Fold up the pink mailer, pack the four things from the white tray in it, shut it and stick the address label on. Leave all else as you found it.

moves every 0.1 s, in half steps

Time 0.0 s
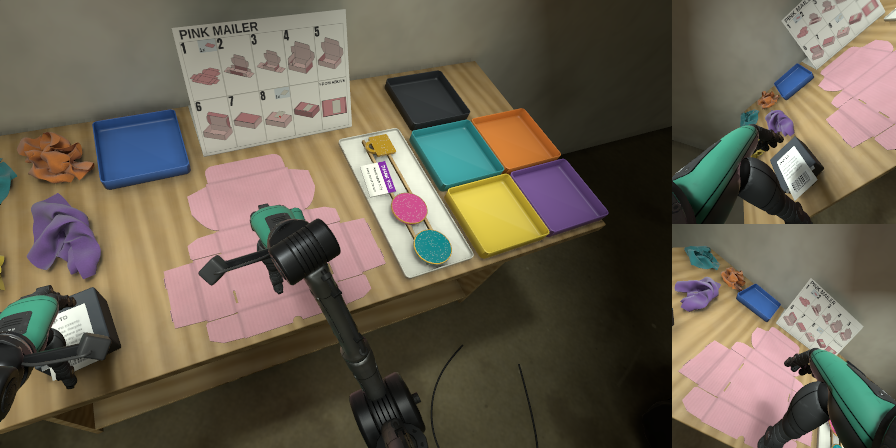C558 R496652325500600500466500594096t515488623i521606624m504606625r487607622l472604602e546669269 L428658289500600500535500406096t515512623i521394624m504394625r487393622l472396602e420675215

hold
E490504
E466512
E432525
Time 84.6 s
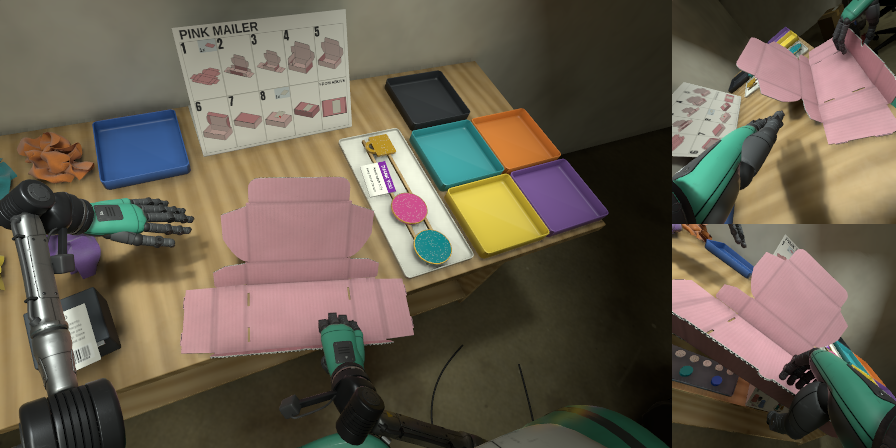C558 R526706303497597524489476596045t515517625i521576625m504577625r487577622l473579609e612686251 L433686340500600500413500450028t555396574i527359600m504347602r483355597l460378586e446642257

Rt500505500i500495500m500495500r500494500l500495500 L513512430
Rt500504500i500495500m500495500r500494500l500495500 L515508431500500500500
Rt500504500i500495500m500495500r500494500l500495500 L515508431
Rt500505500i500495500m500495500r500494500l500495500 L516508433
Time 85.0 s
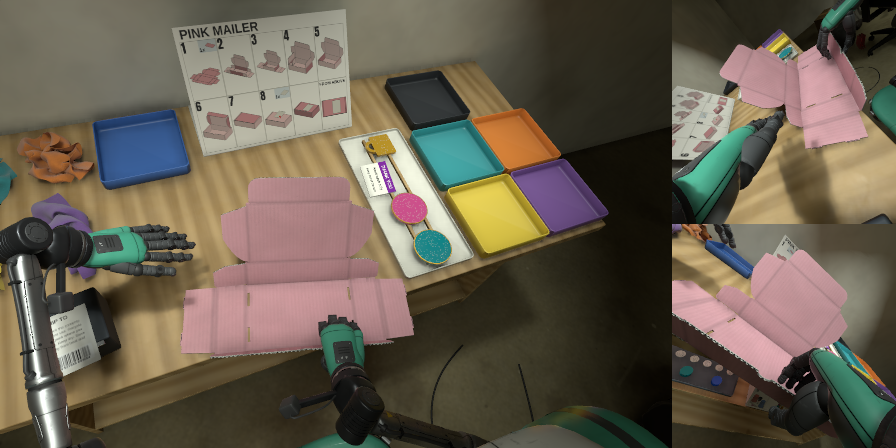C558 R526705303497597524489476596032t515523625i521569625m504570625r487569622l473572609e612686251 L436688326499600500414500450028t555396574i527359600m504347602r483355597l460378586e443658242

Rt500505500i500495500m500495500r500494500l500495500 L514510433
Rt500505500i500495500m500495500r500494500l500495500 L514510433
Rt500505500i500495500m500495500r500494500l500495500 L514510433500500500500e503538439
Rt500505500i500494500m500495500r500494500l500495500 L514508433
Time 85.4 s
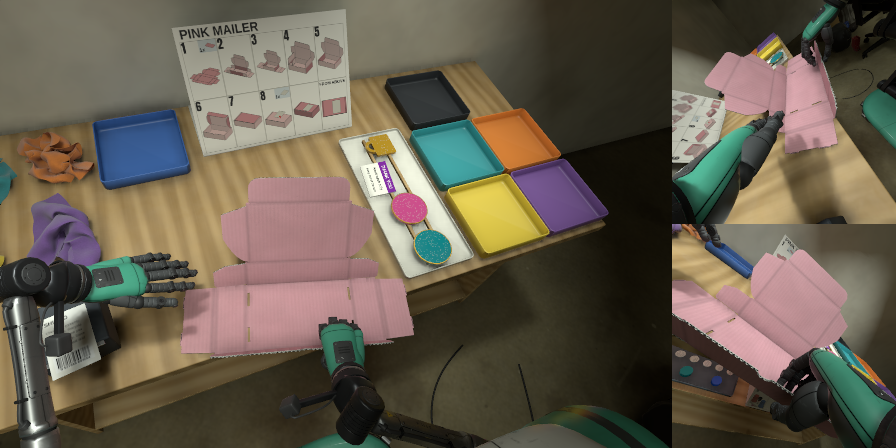C558 R526705303497597524489476596020t515529625i521563626m504564625r487562622l473566609e612686251 L439690312499600501414499450028t555396574i527359600m504347602r483355597l460378586e442666229

Rt500505500i500494500m500495500r500494500l500495500 L514508433
Rt500505500i500494500m500495500r500494500l500495500 L512508438e494516436
Rt499505500i500494500m500495500r500494500l500495500 L508506460
Rt499506500i500494500m500495500r500495500l500495500
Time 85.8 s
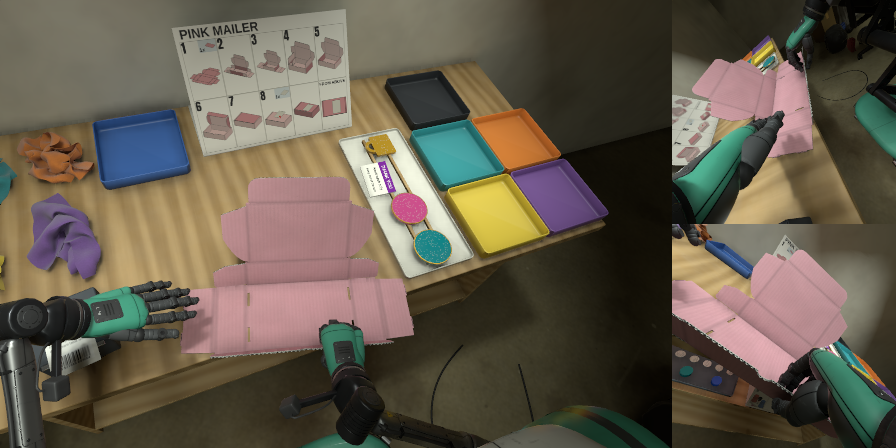C558 R526705303497597524489476596007t515535625i521556626m504557625r487554622l473559609e612685251 L441692300499600501414499450028t555396574i527359600m504347602r483355597l460378586e442670217

Rt500506500i500494500m500495500l500495500
Rt500506500m500495500r500498499l500495500
Rt501510497i499495498m500498499r501497499l500494500
Rt502519492i499490496m501497498r501496498
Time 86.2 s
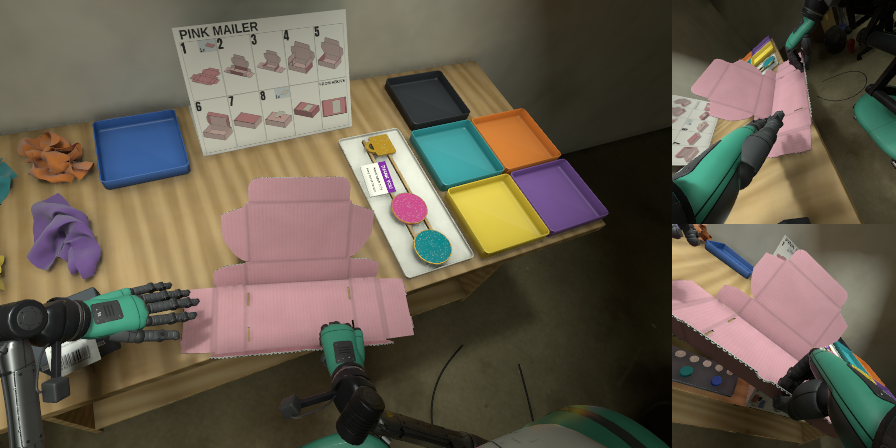C558 R526705303497597524489476596000t515538626i521552626m504553626r487552622l473553609e612685251 L442692300499600500414499450028t555396574i527359600m504347602r483355597l460378586e442670217

R498500499t503527487i499486493m501495496
R494500498t503525488
R491498497t503526488i498485493m500494497l500499500
R484498496500498500500
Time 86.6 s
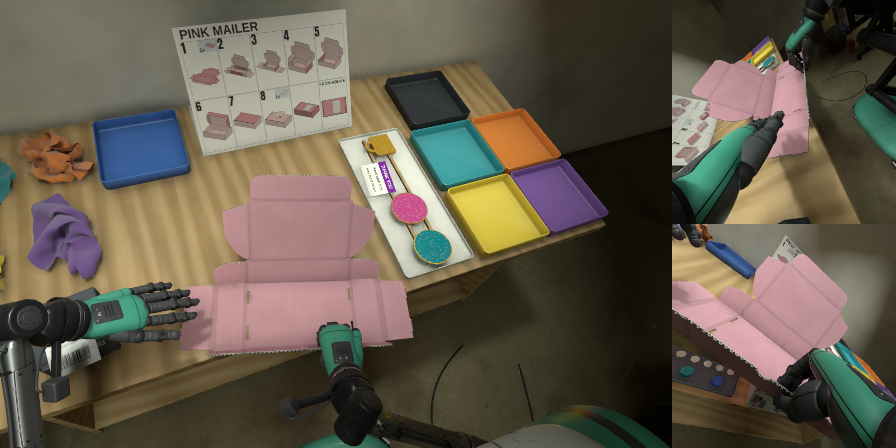C558 R525705303497597524489476596000t516539624i522552626m504552624r488551622l473550609e611686251 L442692300499600500414499450028t555396574i527359600m504347602r483355597l460378586e442670217

R484500498500496500500t502526489l500499500
R487500501500490500500
R492500505500486500500
R497498509500484500500i499483493
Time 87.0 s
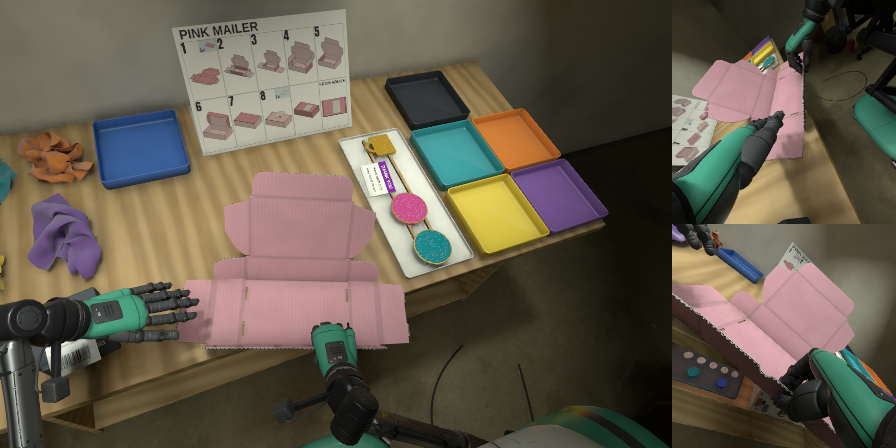C558 R522705303496597524483476595000t516540624i521553626m504552624r488549621l473549609e611686252 L442692300499600500414500450028t555396574i527359600m504347602r483355597l460378586e442670217

R501498513500484500500
R503498514500482500500
R505500515500482500500i498481492
R506500513500486500500
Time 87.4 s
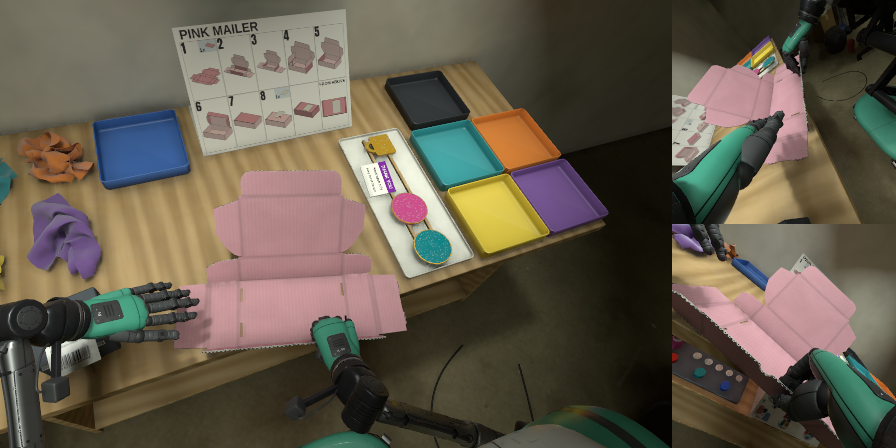C558 R522705306493597523471476593000t516540624i521553626m504551624r488549621l473549609e615684255 L442692300499600500414500450028t555396574i527359600m504347602r483355597l460378586e442670217

R507498511500488500500
R505500508500492500500r500500501
R502500505498494499500
R501500503
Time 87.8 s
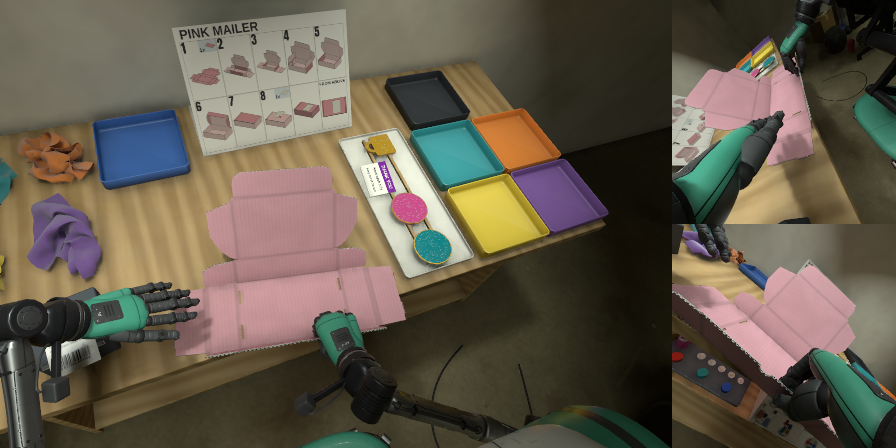C558 R523705308492597523466476591000t516540624i521553626m504551624r488549622l473549609e618682257 L442692300499600500414499450028t555396574i527359600m504347602r483355597l460378586e442670217

Rt501525488m500496498r500498499
hold
hold
R500500500500494500500
R500500500500488500500 Li500498497
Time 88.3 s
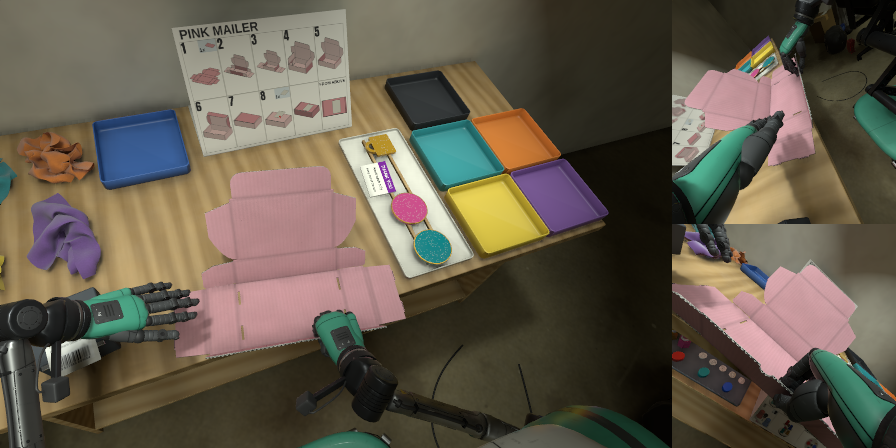C558 R523705308491597522464476590000t516540624i521553626m504551624r488549621l473549609e619682257 L442692300499600500414499450028t555396574i527359600m504347602r483355597l460378586e442670217

R502500501500484500500 Li500500499
R503500499500484500500
R501498498499482502500 Li500500499
R500498500500484500500 Li500496495
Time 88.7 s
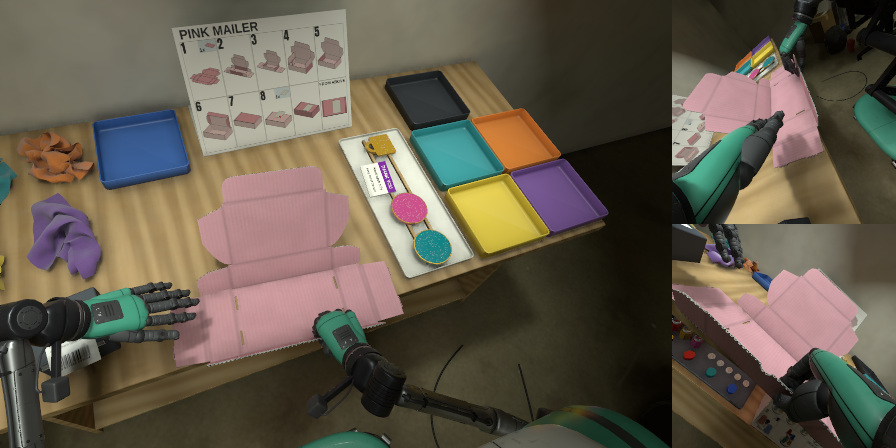C558 R524705307489597521454476586000t516540624i521553626m504551624r488548621l473549609e623680259 L442692300499600500414499450027t555396574i526361603m504347602r483355597l460378586e442670217

R500500500500490500500
R500500500
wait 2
Rt500513495i499490496m500498499r500499500
Rt500499500i500499500m500499500r500499500
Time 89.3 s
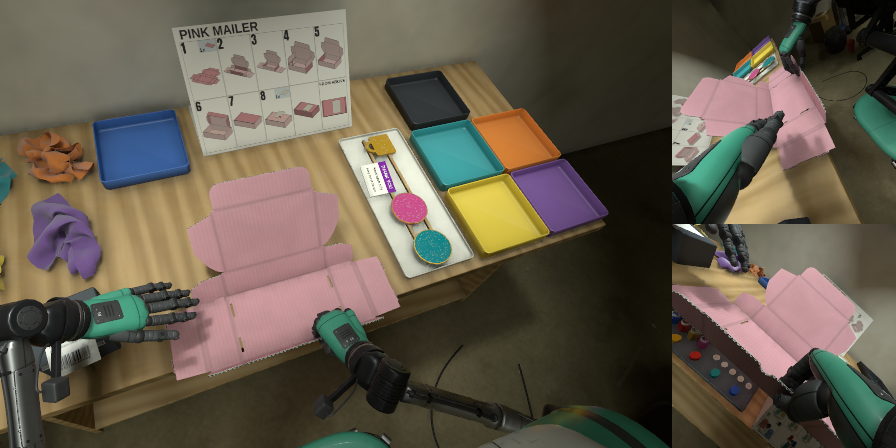C558 R524705308488597521450476583000t516539624i521553626m503551624r488549621l473549609e625679260 L442692300499600500414499450028t555396574i526360601m504347602r483355597l460378586e442670217

Ri500501500m500501500r500501500l500501500
Rt500499500i500502500m500502500r500502500l500502500
Rt500499500i500505501m500503500r500504500l500503500
Rt500499499i500505500m500504500r500504500l500504500
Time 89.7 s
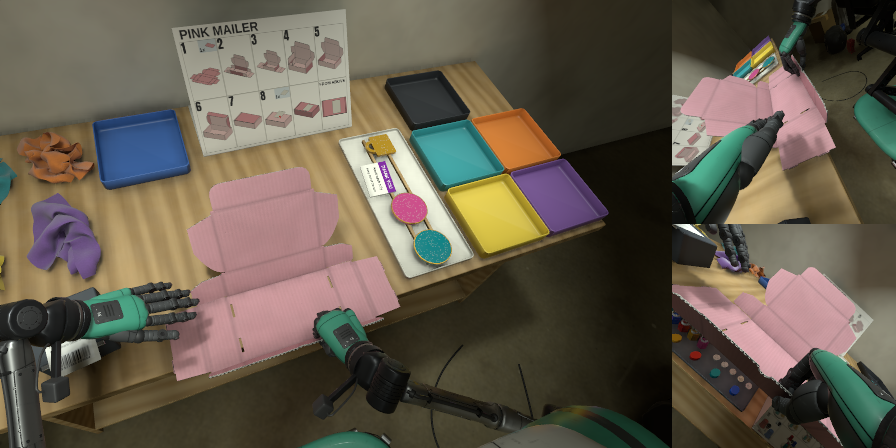C558 R524705307488597521450476583002t516536625i521553626m503553624r488550621l473551609e625679260 L442692300499600500414499450028t555396574i526360601m504347602r483355597l460378586e442670217

Rt499493499i500509498m500509500r500513501l500511500
Rt499486499i500516498m500514500r500518501l499518500
Rt499483500i500518498m500514500r500519500l500519500
Rt500483500i500519500m501515501r500518499l500515501
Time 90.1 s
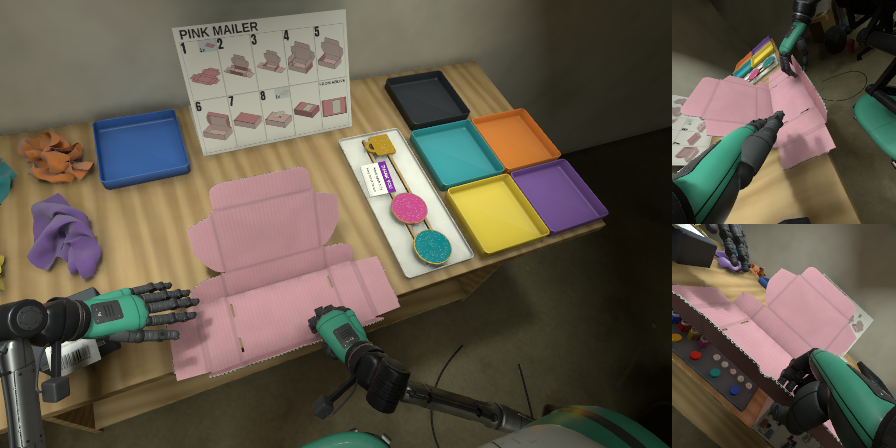C558 R524705307488597521450476583029t515524624i521568625m503567624r487569622l472568609e625679260 L442692300499600500414499450028t555396574i526360601m504347602r483355597l460378586e442670217

Rt500483500i500517500m501517501r500513500l499519500
Rt500482500i500517500m500519501r500515500l501516499
Rt500486500i500514500m500517500r500515500l501514498
Rt500493500
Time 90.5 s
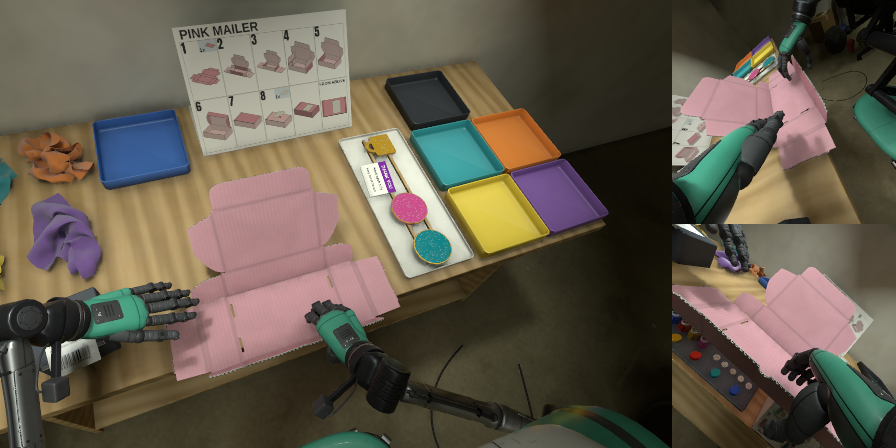C558 R524705308488597521450476583071t515503624i521590625m504589626r487588622l473589609e625679260 L442692300499600500414499450028t555396574i526360601m504347602r483355597l460378586e442670217

Rl500504499
Rl499503499
hold
hold
R514498503504500501500 L518504504501500498500
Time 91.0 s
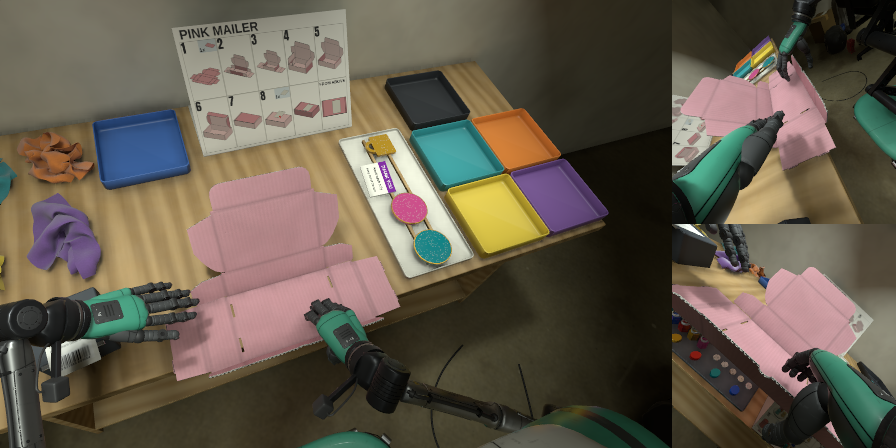C558 R524705308488597521450476583077t515501624i521593625m504593625r487593622l472595607e625679260 L442692300499600500414500450028t555396574i526360601m504347602r483355597l460378586e442670217

R539494510512498507500e555468497 L548512509501502496500
R559490513517496511500 L574518514501504496500
R565486513519496513500 L583518518503506497500
R562488512519496513500 L585518518504506495500
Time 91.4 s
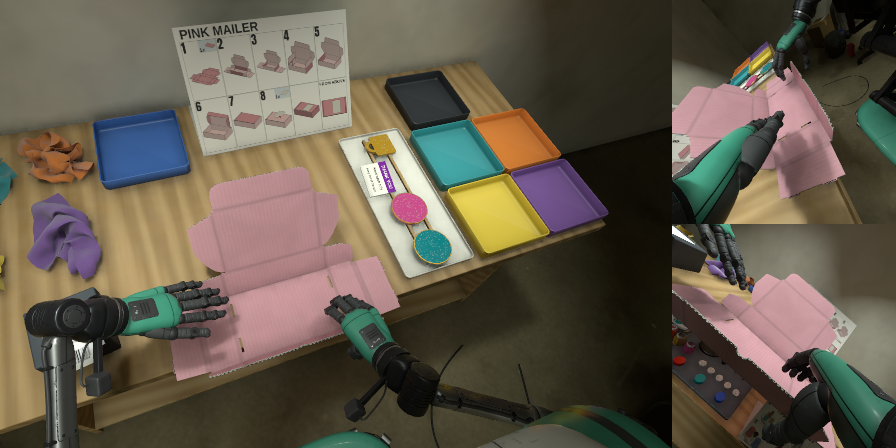C558 R535703311480593532451463579077t515501624i521593625m504593625r487593622l472595607e639670259 L456695304502600502412503453028t555396574i526360601m504347602r483355597l460378586e447674218

R557494513517496511500 L585518518502506494500
R553498513517494511500 L583518518502506494500
R552500515517492513500 L583518518504506495500
R552500515517490513500e547434488 L583518518502504494500
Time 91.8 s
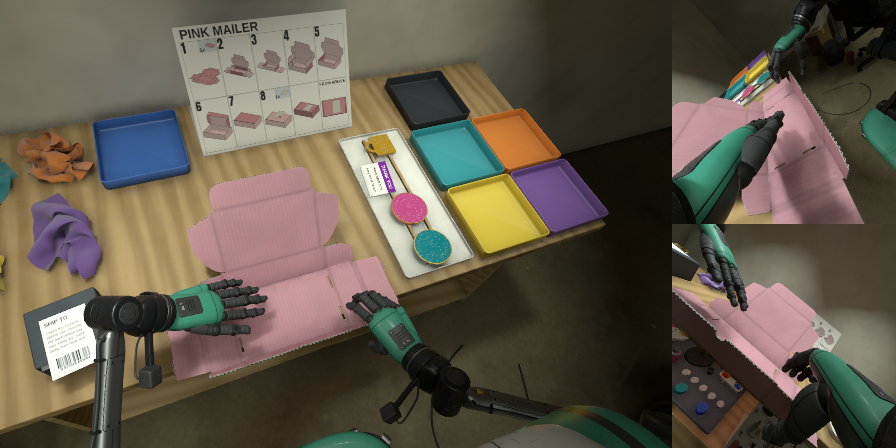C558 R545702314470586541451449571077t515501624i521593625m504593625r487593622l472595607e651657255 L474699308506600503410506456028t555396574i526359601m504347602r483355597l460378586e453677220

R553500513517492513500 L582520520500504494500
R553500513517492513500 L582520522500504496500
R552502515517492513500e525462473 L581522523500504496500
R547504517517492513500 L581522523498502495500
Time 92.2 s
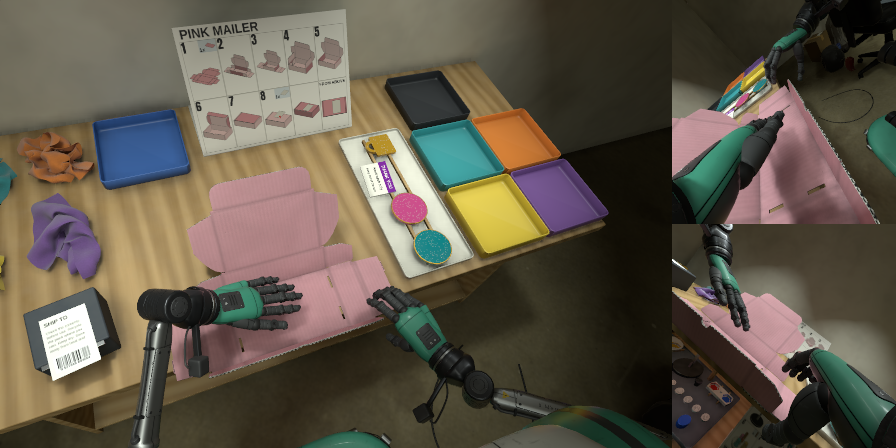C558 R556702317460578549451437561077t515501624i521593625m504593625r487593622l472595607e658646251 L491704312509600502409509459028t555396574i526359601m504347602r483355597l460378586e460680224

R541508517517492513500 L580522525498502495500
R532512518517492513500 L580520525497502497500
R523518519517492513500 L581522523497502497500e517492528
R516520521516492514500 L581524523497502497500e500484530
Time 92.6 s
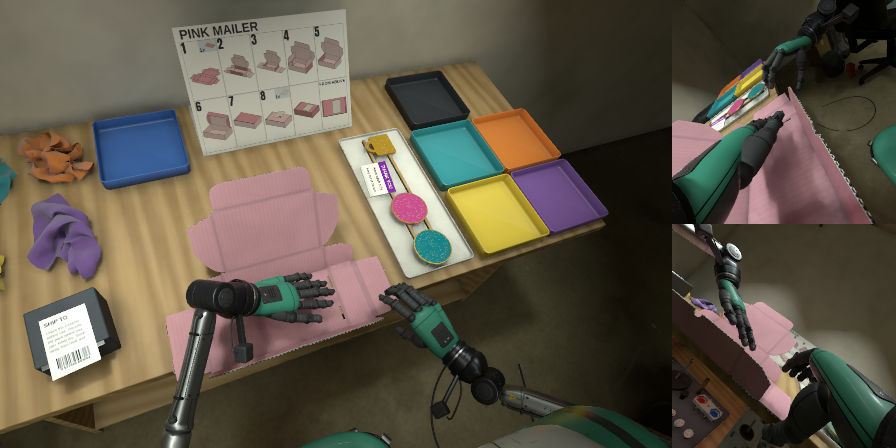C558 R561704321451568555454427550077t515501624i521593625m504593625r487593622l472595607e659645248 L507708317511599499409510459028t555396574i526359601m504347602r483355597l460378586e466680230

R513520522513492516500 L578524525498502495500e494480534
R506518524512492513500 L571532522498502495500e496482533
R498514529511494510500 L554544516e493484525
R484510537508496507500 L531548509e490488516
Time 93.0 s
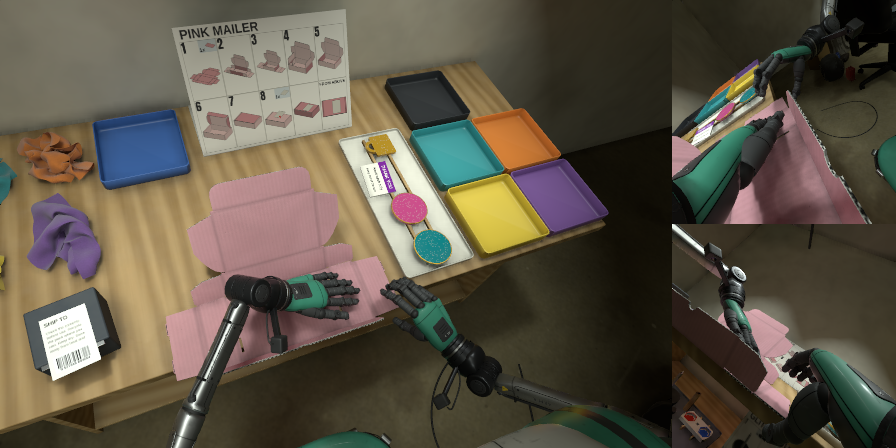C558 R562708327443558557459419541077t515501624i521593625m504593625r487593622l472595607e657649253 L521716321513599497409511460028t555396574i526359601m504347602r483355597l460378586e465676237

R471504545 L511540504501500498500
R469500538 L500530500e494498500
L498526499m500501501r500499499
R497500503 L496524499i501498497r500499499
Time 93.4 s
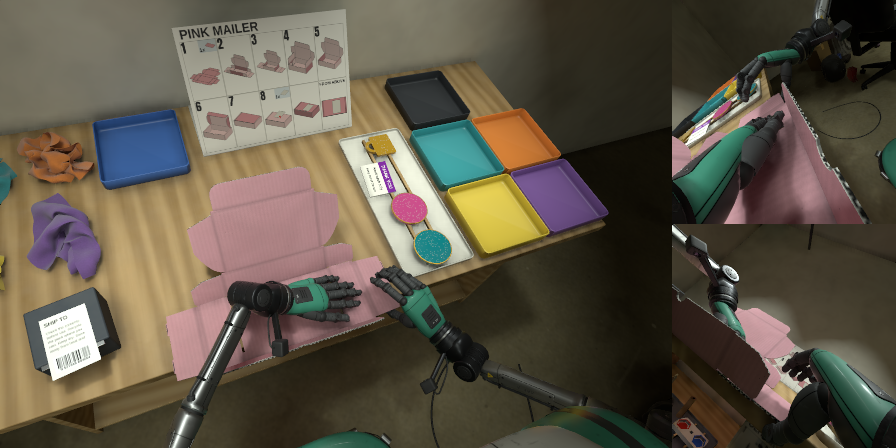C558 R557708333442557558459418540077t515501624i521593625m504593625r487593622l472595607e653655255 L521721322516599498409514461031t555396574i527357598m505343598r483352595l460378586e464675238

L499520497i500499497m499503504
Lr499502502
Li499503502
Li500500498m499505507r498502502
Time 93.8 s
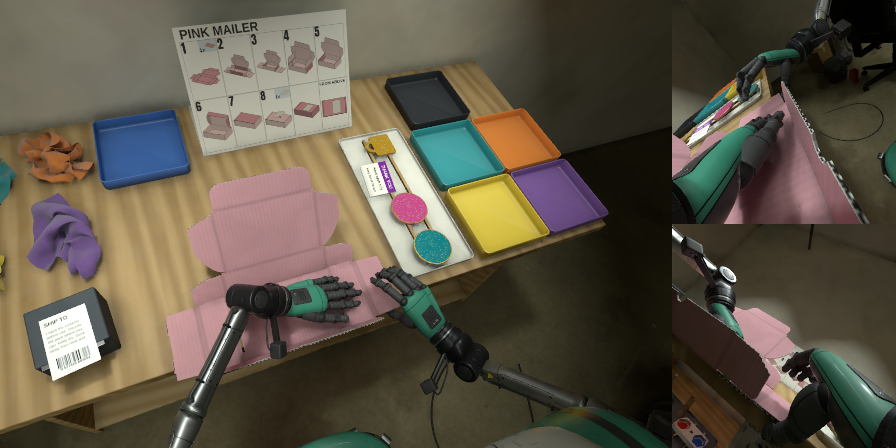C558 R557708333442557558459418540077t515501624i521593625m504593625r487593622l472595607e653655255 L521721322517598499409516461031t555396574i527357597m505343598r483352594l460378586e464676237

Li500500498m499506507r498504504
Li500500497m499507508r499505505
R501502503 Lm499508509r499505505
Li500501498m498507508r499504504
